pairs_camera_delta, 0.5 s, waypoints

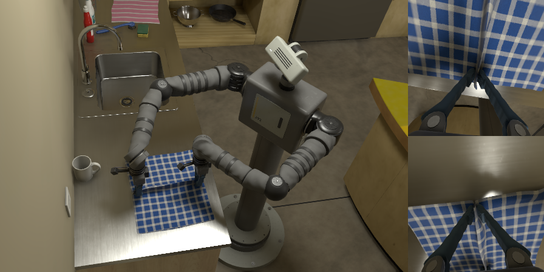R -285 242 1828, -9 66 75, -27 -74 62, 3. L -26 206 1889, -8 66 75, -25 -74 62, 5. Camera 1567, 8 -66 -75

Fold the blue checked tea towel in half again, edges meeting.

R: position x=+3 y=-27 z=-30 rotation rx=+0.3 ry=-0.1 rz=+0.1 grip=-2 | L: position x=+4 y=-27 z=-30 rotation rx=-0.1 ry=-0.1 rz=-0.1 grip=+2
